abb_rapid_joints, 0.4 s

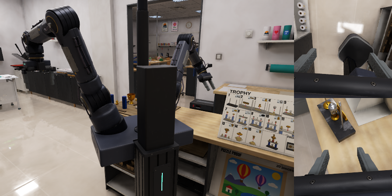R joints 33 25 -28 78 -36 79 122, 200 -644 1077, -60 -15 -79, -24 97 0, 58. L joints 10 -11 -17 100 -21 81 4, 278 439 1184, 0 0 -100, 50 -86 0, 110. Torso joints 590. Base. Camera -768 320 1361, 88 -40 -27, -42 -91 0
T_ROB_R: MoveAbsJ [33.0,25.4,-27.6,78.5,-35.8,78.8,122.2], vmax, fine, tool0;
T_ROB_R: g_MoveTo 58.5;
T_ROB_L: MoveAbsJ [10.3,-10.6,-17.4,100.2,-21.2,80.6,4.3], vmax, fine, tool0;
T_ROB_L: g_MoveTo 110.0;
Set_torso [590.3];
Set_base [0.0,0.0,0.0];

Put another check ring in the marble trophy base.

T_ROB_R: MoveAbsJ [21.4,24.9,-21.4,89.7,-49.5,69.7,122.6], vmax, fine, tool0;
T_ROB_R: g_MoveTo 62.5;
T_ROB_L: MoveAbsJ [10.3,-10.5,-17.4,100.3,-21.1,80.5,4.2], vmax, fine, tool0;
Set_base [0.1,0.1,0.0];
